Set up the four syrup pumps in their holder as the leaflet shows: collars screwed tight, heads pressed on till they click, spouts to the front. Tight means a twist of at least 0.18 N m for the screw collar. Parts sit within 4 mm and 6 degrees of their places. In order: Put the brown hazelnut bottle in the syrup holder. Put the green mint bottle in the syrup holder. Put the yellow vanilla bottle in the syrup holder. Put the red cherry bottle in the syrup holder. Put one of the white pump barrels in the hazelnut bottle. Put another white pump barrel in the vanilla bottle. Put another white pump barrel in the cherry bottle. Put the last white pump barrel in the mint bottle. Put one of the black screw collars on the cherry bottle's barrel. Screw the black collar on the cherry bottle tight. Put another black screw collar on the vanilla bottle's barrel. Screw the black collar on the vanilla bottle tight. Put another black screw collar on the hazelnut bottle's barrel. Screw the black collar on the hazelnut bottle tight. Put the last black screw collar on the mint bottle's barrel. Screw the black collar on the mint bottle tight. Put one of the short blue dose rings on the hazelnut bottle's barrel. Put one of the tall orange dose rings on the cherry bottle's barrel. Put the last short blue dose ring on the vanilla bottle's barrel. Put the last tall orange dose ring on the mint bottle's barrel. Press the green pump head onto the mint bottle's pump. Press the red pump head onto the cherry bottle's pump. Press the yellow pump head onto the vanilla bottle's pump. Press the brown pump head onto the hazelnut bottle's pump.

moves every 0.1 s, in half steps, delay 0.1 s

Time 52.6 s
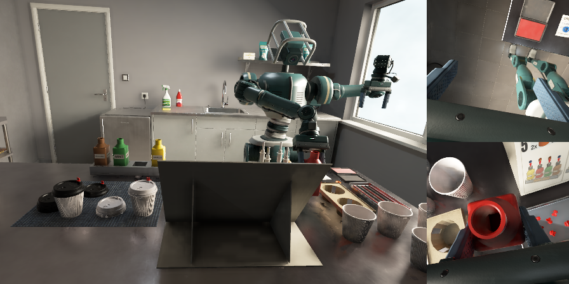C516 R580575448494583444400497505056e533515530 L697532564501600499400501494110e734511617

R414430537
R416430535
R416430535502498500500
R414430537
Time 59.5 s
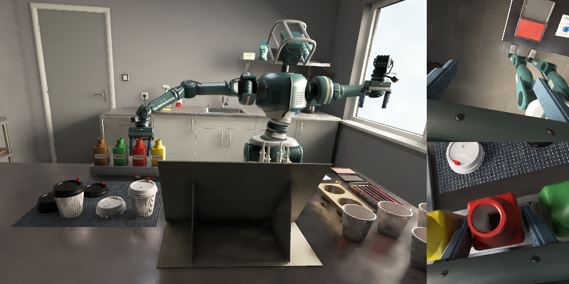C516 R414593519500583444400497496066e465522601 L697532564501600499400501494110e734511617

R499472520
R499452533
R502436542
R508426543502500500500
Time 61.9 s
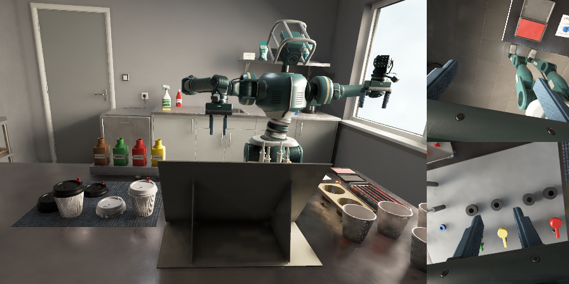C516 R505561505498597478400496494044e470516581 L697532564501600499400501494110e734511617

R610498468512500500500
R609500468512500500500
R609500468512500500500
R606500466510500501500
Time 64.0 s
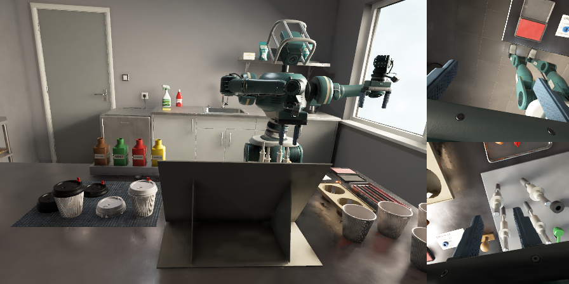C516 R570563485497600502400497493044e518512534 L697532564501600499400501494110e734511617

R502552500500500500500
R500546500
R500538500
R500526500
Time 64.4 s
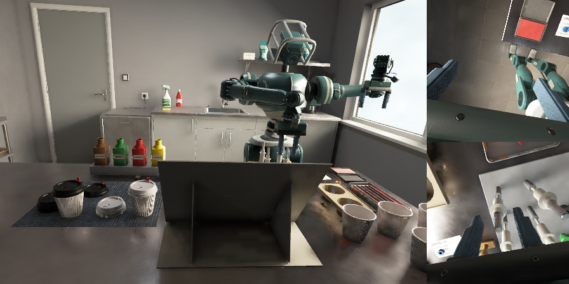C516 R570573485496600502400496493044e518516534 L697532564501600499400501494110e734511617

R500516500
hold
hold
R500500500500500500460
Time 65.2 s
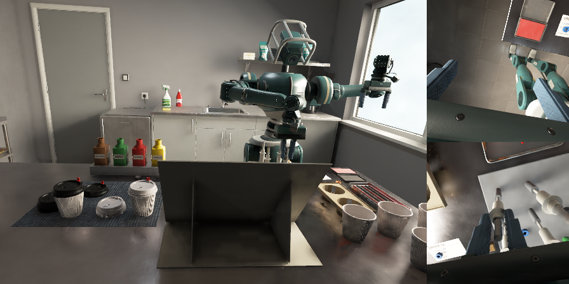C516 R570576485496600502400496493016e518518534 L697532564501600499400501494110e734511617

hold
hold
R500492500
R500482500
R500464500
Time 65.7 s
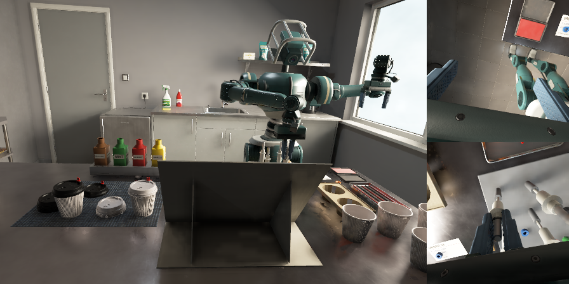C516 R570576485496600502400496493014e518518534 L697532564501600499400501494110e734511617

R500450500
R502438500
R500434500
R500444500
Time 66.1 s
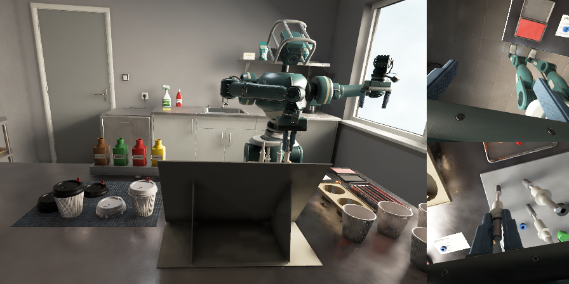C516 R570566485496600502400496493014e518514534 L697532564501600499400501494110e734511617

R500460500
R500480500
hold
hold
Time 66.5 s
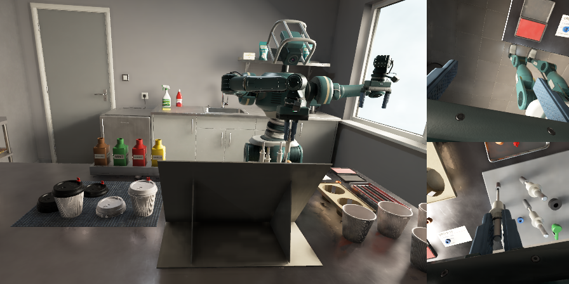C516 R570557485496600502400496493014e519510534 L697532564501600499400501494110e734511617

hold
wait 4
R497488508
R492472517
R488448528
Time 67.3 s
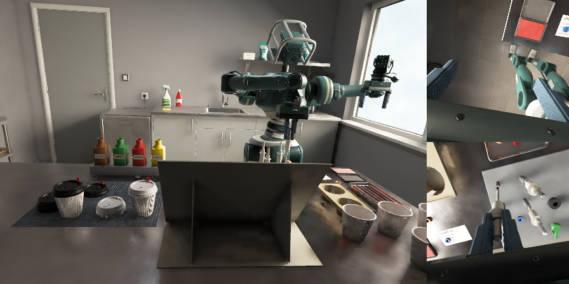C516 R570556486496600502400496493014e518509534 L697532564501600499400501494110e734511617

R485432537
R482418545
R479414550e471456522
R478424554e469460525
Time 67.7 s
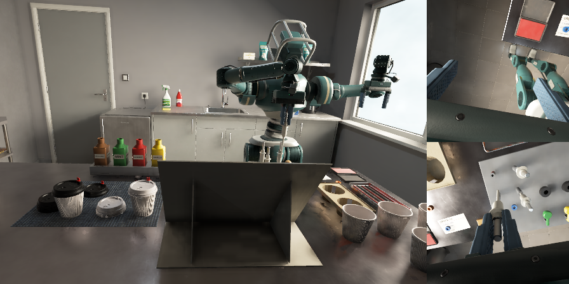C516 R567541494496600502400497493014e513504537 L697532564501600499400501494110e734511617

R478444556e466462529
R475474562e458470532
R473502565e450488534
R473530567
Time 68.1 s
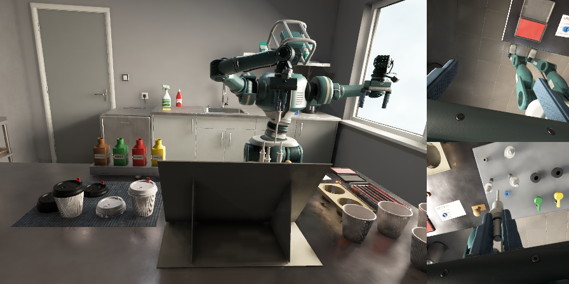C516 R562532506496600502400496493014e505496543 L697532564501600499400500494110e734511617

R474544560
R479540550
R485530535
R493516519
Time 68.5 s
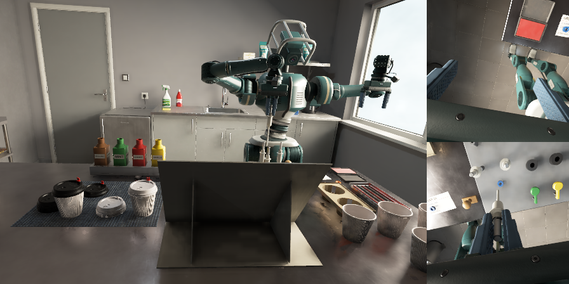C516 R557539517496600502400496493014e496499549 L697532564501600499400501494110e734511617

hold
hold
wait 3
B500499500
B500497500
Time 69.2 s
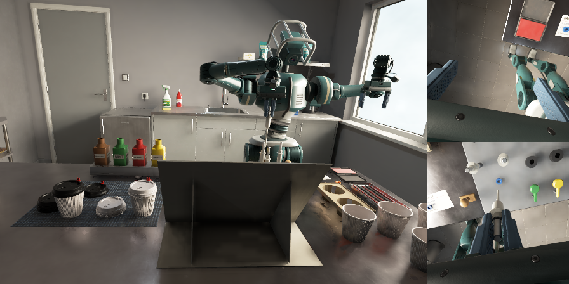C516 R556541519496600502400496493014e494500550 L697532564501600499400501494110e734511617

B500495500
B500493500
B500491500
B500489500
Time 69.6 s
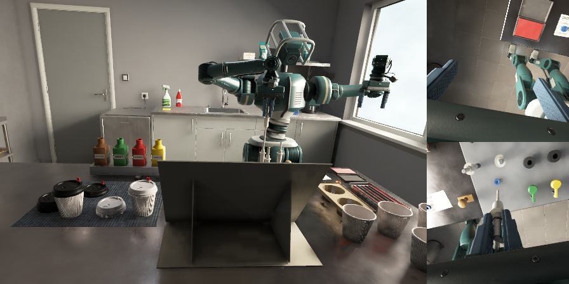C516 R554541519496600502400496493014e492500550 L695532564501600499400501494110e732511617

B500487500
B500485500
B500483500
B500481500
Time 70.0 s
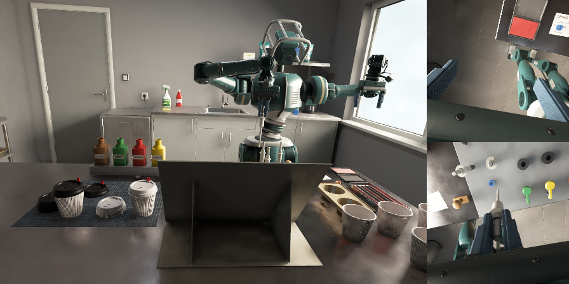C516 R548541518496600502400496493014e487500550 L689532564501600499400501494110e727511616

B500479500
B500477500
B500475500
B500474500
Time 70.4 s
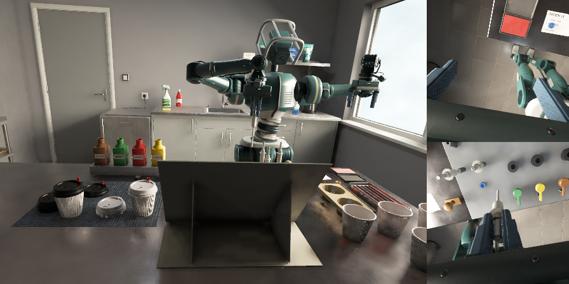C516 R539541518496600502400496493014e478500549 L680532563501600499400501494110e719511616

B500472500
B500471499
B500469499
B500468500
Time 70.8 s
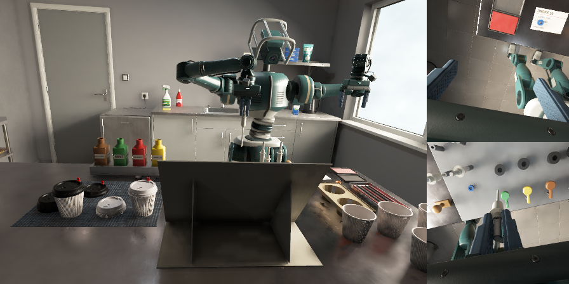C516 R529541517496600502400496493014e467500548 L670532562501600499400501494110e707511615

B500467500
B500465500
B500464500
B500463500
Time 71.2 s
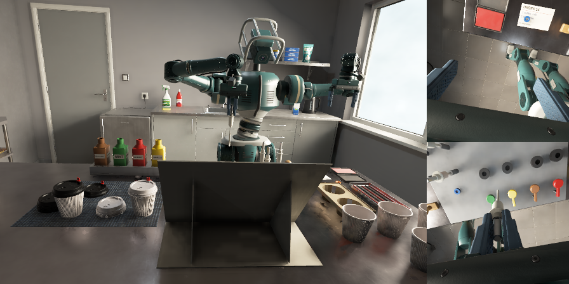C516 R514541516496600502400496493014e453500548 L654532561501600499400500494110e694511614

B500462500
B500461500
B500460500
B500460500
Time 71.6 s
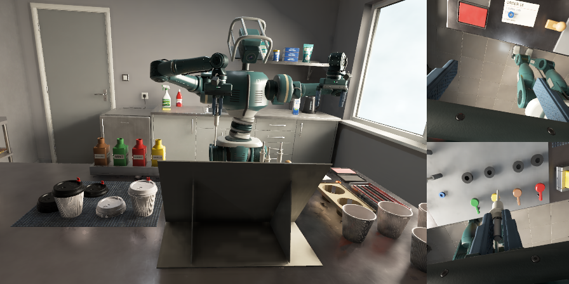C516 R500541515496600502400496493014e437500547 L640532560501600499400501494110e678511613

B500459500
B500458499
B500458499
B501458500
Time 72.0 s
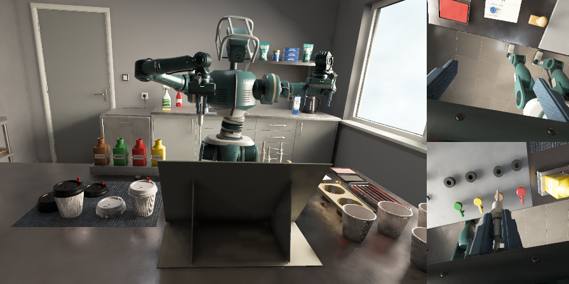C516 R480541514496600502400496494014e420500546 L621532559501600499400501494110e661511612

B501458500
B500457500
B500457500
B500457500
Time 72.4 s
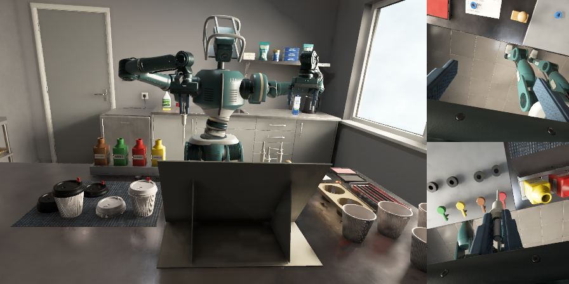C516 R463541513496600502400496494014e402500545 L603532558501600499400501494110e643511610

B500458500
B500458500
B500458500
R500500500 B500458499
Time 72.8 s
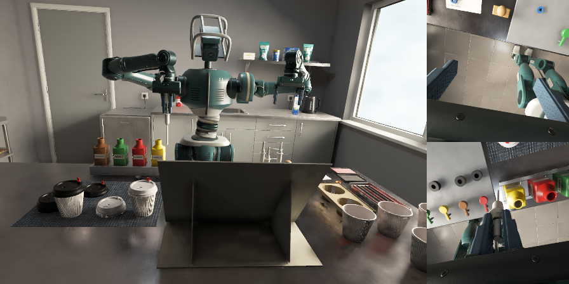C516 R445541512496600502400496494014e385500543 L586532557501600499400501494110e625511609

B500460499
B500461500
B500461500
B500462500
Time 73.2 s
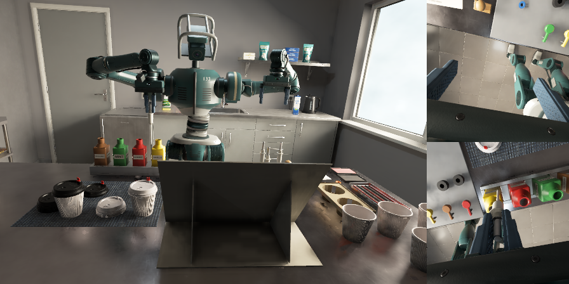C516 R428541511496600502400496494014e368500543 L569532555501600499400501494110e609511608

B500463500
B500464500
B500465500
B500466500
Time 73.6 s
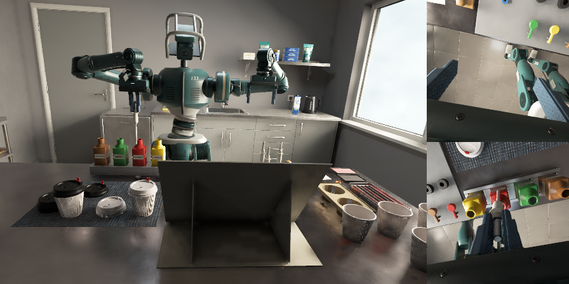C516 R413541510496600502400496494014e352500542 L553532555501600499400501494110e593511607

B500468500
B500469500
B500470500
B500472499
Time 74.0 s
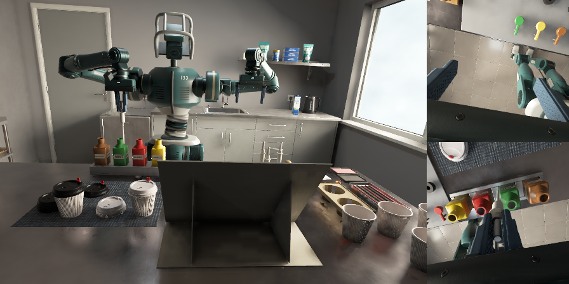C516 R399541509496600502400496494014e339500541 L540532554501600499400501494110e579511606

B500474499
B500476500
B500477500
B500479500
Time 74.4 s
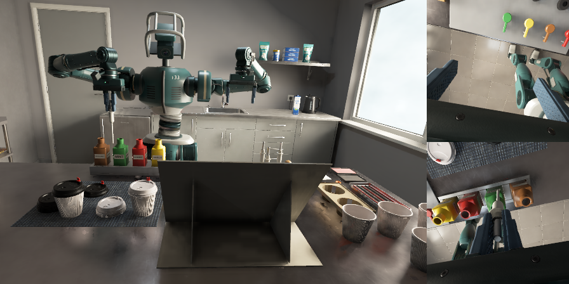C516 R388541509496600502400496494014e327500540 L529532553501600499400501494110e568511606

B500481500
B500483500
B500484500
B500486500
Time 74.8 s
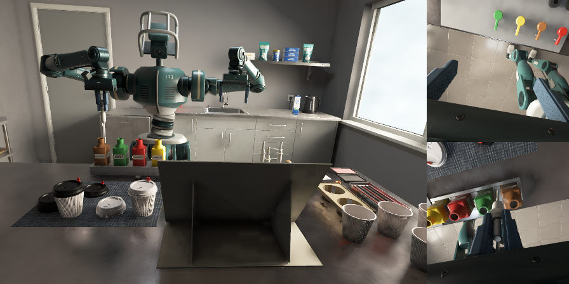C516 R381541508496600502400496494014e319500540 L522532553501600499400501494110e560511605

B500489500
B500491500
B500493500
B500495500
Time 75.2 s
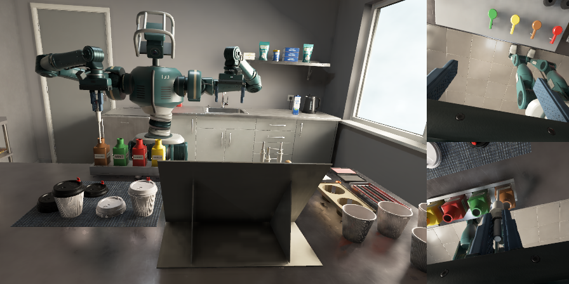C516 R376541508496600502400496494014e314500540 L517532552501600499400501494110e555511605

B500497500
hold
hold
R499486506
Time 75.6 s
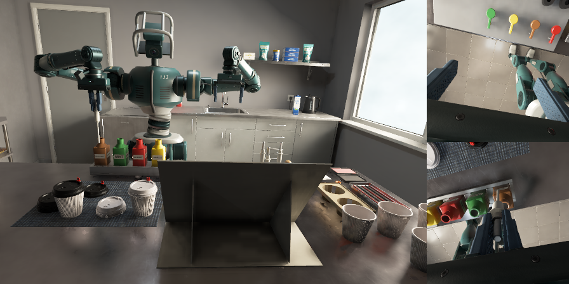C516 R375541508496600502400496494014e313500539 L516532552501600499400501494110e554511605

R496474513
R493466521
R492468529
R493474533
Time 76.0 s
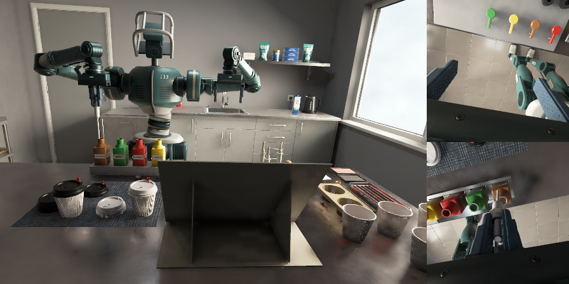C516 R374536511496600502400496494014e312498541 L516532552501600499400501494110e554511605

R493486533
R492504529
R493514521500498500500
R496512513
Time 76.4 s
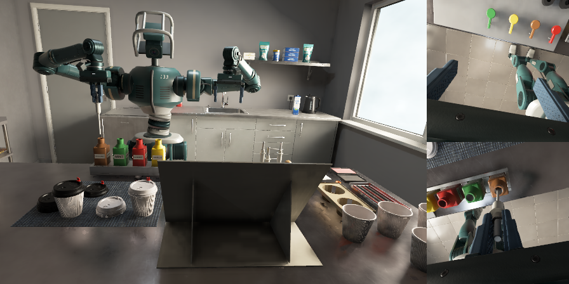C516 R373534518496600502400496494014e309497544 L516532552501600499400501494110e554511605

R499504504
hold
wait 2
R502510500
R502524502
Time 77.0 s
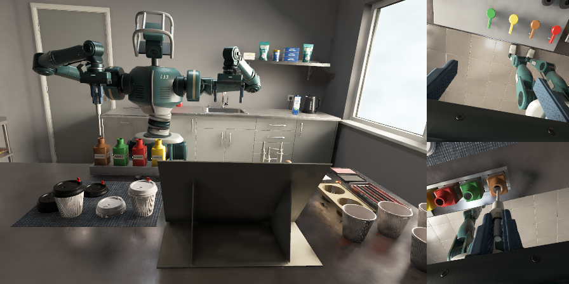C516 R372535518496600502400496493014e308498544 L516532552501600499400501494110e554511605

R502548502
R500568500
R500580500
R500580500e494530499
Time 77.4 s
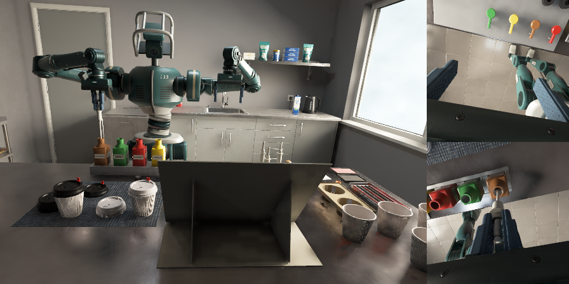C516 R373542519496600502400496493014e307502544 L516532552501600499400501494110e554511605

R502572500e498520498
R502560500e498518498
R500546500500500500500
R498538500
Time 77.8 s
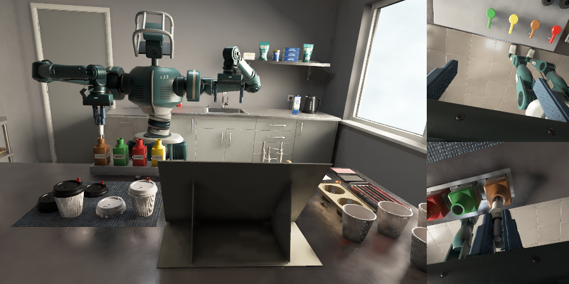C516 R373558519496600502400496493014e307507543 L516532552501600499400501494110e554511605

R498536500
R500538500
R500536502
R500532502
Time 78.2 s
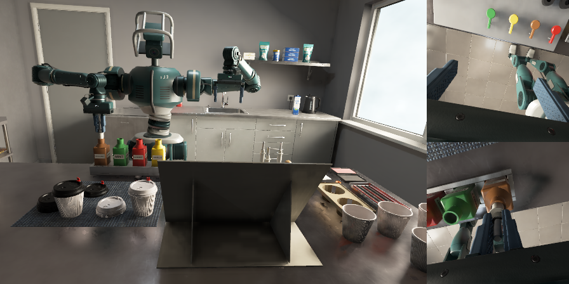C516 R373566519496600502400496493014e306511543 L516532552501600499400501494110e554511605

R500522500
R500514500
R500508500
hold
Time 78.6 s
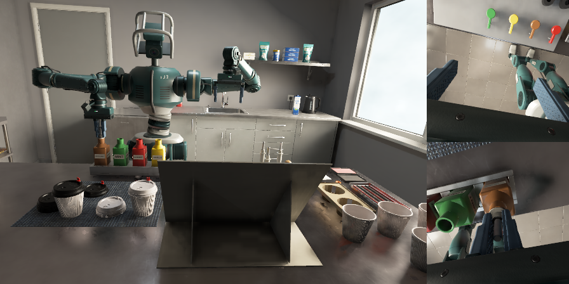C516 R373572519496600502400496493014e306513543 L516532552501600499400501494110e554511605

R500502500
hold
R500502500500500500522
hold
hold
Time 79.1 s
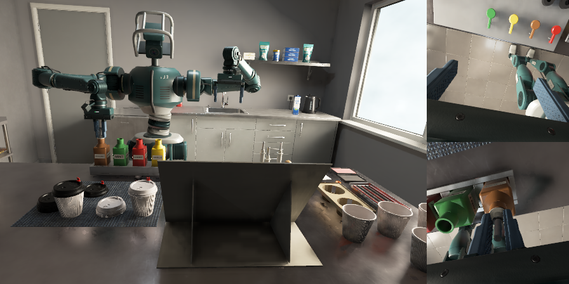C516 R373572519496600502400496493021e306513543 L516532552501600499400501494110e554511605

hold
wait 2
R500498500
R500488500
R500474500
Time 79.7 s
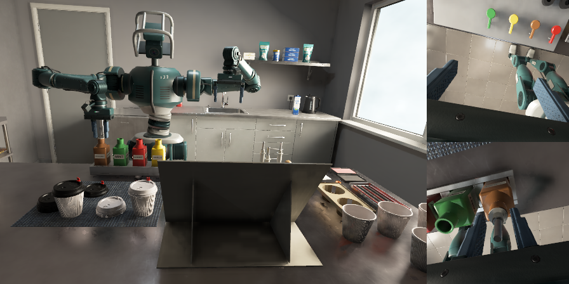C516 R373572519496600502400496493036e306513543 L516532552501600499400501494110e554511605

R500454500
R500434500
R498414500
R492406503
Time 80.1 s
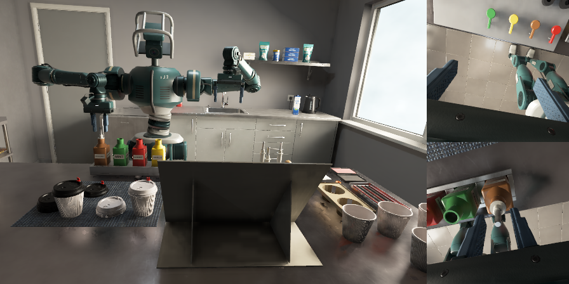C516 R373566519496600502400496493036e306510543 L516532552501600499400501494110e554511605

R477416509e489464522
R458436516
R435460526
R416480533
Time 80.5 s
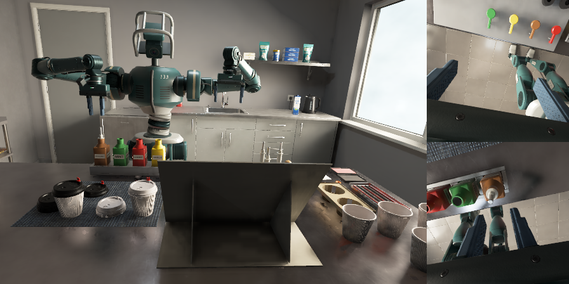C516 R368546521496600502400497493036e303503548 L516532552501600499400501494110e554511605

R402492537
R397500539
R397506541
R399514541502500502500
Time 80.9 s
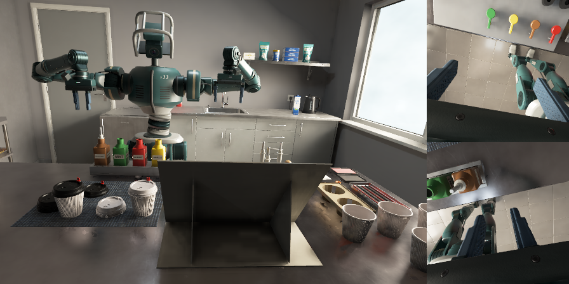C516 R349544528497600502400497493036e291509566 L516532552501600499400501494110e554511605

R406522536
R418528532
R437526523
R456522517
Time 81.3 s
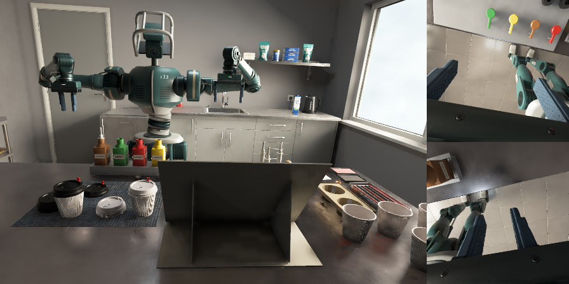C516 R330548535497600502400497493036e285517587 L516532552501600499400500494110e554511605

R477512507
R492504503
hold
hold
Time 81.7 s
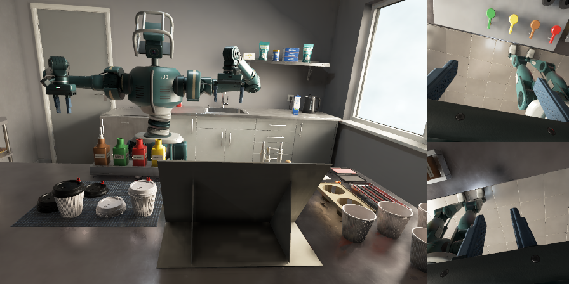C516 R323551538496600503400497493036e285519594 L516532552501600499400501494110e554511605

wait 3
L504500497
L507502493498498502500
L510502488499498504500
L514504486499498506500e502510502
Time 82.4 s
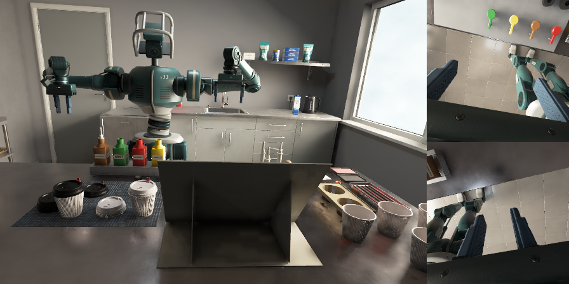C516 R324551538496600503400496493036e285519594 L517532552500600499400500494110e554511605

L519506481499498506500e500504500
L521506479497498508500e502510500
L525508476497498508500e504514497
L528510472497498508500e501518494
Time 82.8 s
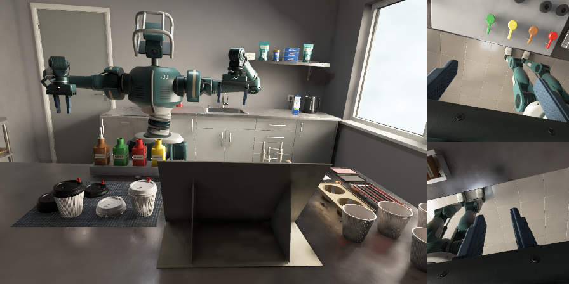C516 R324551538496600503400496493036e285519594 L520533548495600498400495492110e554513605

L530514469497498508500e501516492
L532516467497498508500e501516492
L533518465497498508500e500516488
Re500502500 L535520465499498506500e499516482
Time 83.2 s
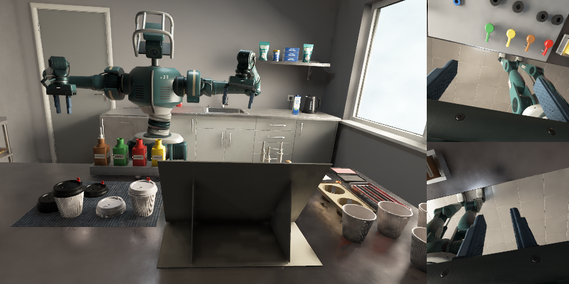C516 R324551538496600503400496493036e285519594 L526536542488599496401488491110e554516603

L537522462499500504500e501514480
L537522460e501510478
L537524462498502502500e501510478
L537524462e501506478
